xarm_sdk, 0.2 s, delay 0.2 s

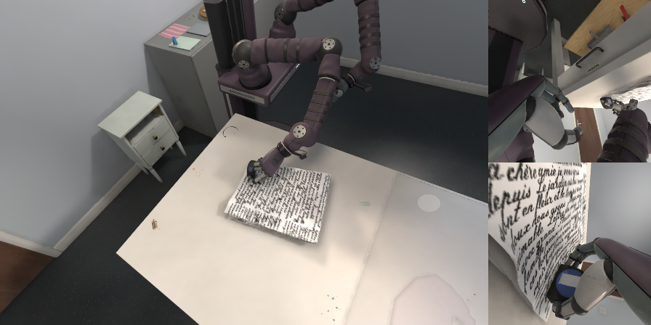R 320 -578 924, -75 -15 -64, 19 -98 0, 67, tips 13 0 140, 23 81 141, 6 81 140, -10 37 58, -23 35 52. L 430 -182 1013, -31 -92 24, 42 9 90, 16, tips 15 -19 139, 15 -65 141, 6 -35 80, -9 -32 70, -22 -32 62. Camera 664 -994 1754, -40 42 -81, 83 54 -13
right.set_servo_cartesian([319.5, -577.7, 924.4, 179.6, 49.9, 10.9])
right.set_gripper_position(496)
right.move_thumb(13.5, -0.2, 139.8)
right.move_index(23.3, 81.4, 140.9)
right.move_middle(5.6, 81.5, 140.2)
right.move_ring(-9.7, 36.7, 57.7)
right.move_little(-23.4, 35.3, 52.1)
left.set_servo_cartesian([430.3, -182.0, 1013.2, 75.4, 20.8, -23.7])
left.set_gripper_position(116)
left.move_thumb(14.9, -19.3, 139.4)
left.move_index(15.0, -65.0, 140.8)
left.move_middle(6.3, -34.6, 80.1)
left.move_ring(-9.0, -31.9, 70.3)
left.move_little(-22.1, -31.8, 62.4)

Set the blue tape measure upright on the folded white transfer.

right.set_servo_cartesian([320.9, -580.3, 923.9, 179.8, 49.7, 11.2])
right.set_gripper_position(385)
right.move_thumb(17.5, 15.8, 139.8)
right.move_index(22.3, 73.4, 139.9)
right.move_middle(5.9, 74.5, 139.0)
right.move_ring(-9.8, 36.8, 57.7)
right.move_little(-23.4, 35.3, 52.0)
left.set_servo_cartesian([430.4, -182.3, 1013.2, 75.4, 20.8, -23.7])
left.set_gripper_position(120)
left.move_thumb(14.5, -19.7, 139.7)
left.move_index(14.8, -65.1, 140.8)
left.move_middle(6.2, -34.7, 80.3)
left.move_ring(-9.0, -31.9, 70.4)
left.move_little(-22.4, -32.5, 62.2)
